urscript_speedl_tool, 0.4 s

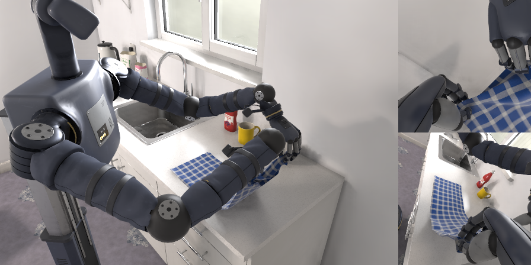R 136 616 736, 0 100 0, -13 0 99, 0, tips 16 42 122, 21 57 124, 4 58 124, -12 54 122, -27 56 109. L 265 617 837, 4 100 -5, -63 7 78, 2, tips 16 -41 122, 21 -58 124, 4 -58 125, -13 -54 121, -28 -57 109. Camera 1789, -1 52 85, 100 3 0

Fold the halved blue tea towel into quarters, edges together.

speedl(in_tool([-0.026, -0.025, -0.105, 0.02, 0.00, -0.18]), a=5) # right
rq_move(254) # right
set_thumb([0.000, 0.000, 0.000]) # right
set_index([0.000, 0.000, 0.000]) # right
set_middle([0.000, 0.000, 0.000]) # right
set_ring([0.000, 0.000, 0.000]) # right
set_little([0.000, 0.000, 0.000]) # right
speedl(in_tool([-0.006, -0.042, -0.105, 0.05, 0.00, -0.02]), a=5) # left
rq_move(255) # left
set_thumb([0.000, 0.000, 0.000]) # left
set_index([0.000, 0.000, 0.000]) # left
set_middle([0.000, 0.000, 0.000]) # left
set_ring([0.000, 0.000, 0.000]) # left
set_little([0.000, 0.000, 0.000]) # left
